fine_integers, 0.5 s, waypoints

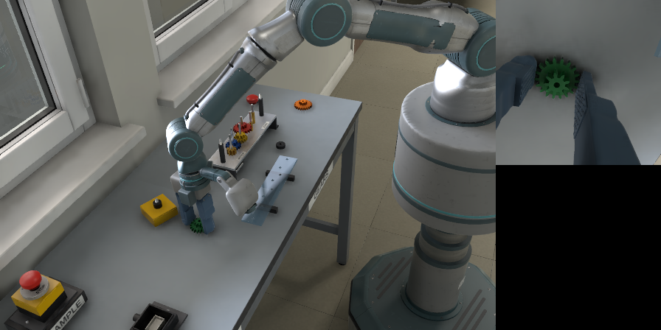R 362 591 13, -10 -1 -100, -98 -15 10, 47. Base. Camera -342 1108 858, 57 -55 -61, -73 -68 -8
36236,59119,1301,23276,-20044,-1053,4747,0,0,0

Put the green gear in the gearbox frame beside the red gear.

36215,59112,1236,23218,-19974,-1042,4146,0,-1,0
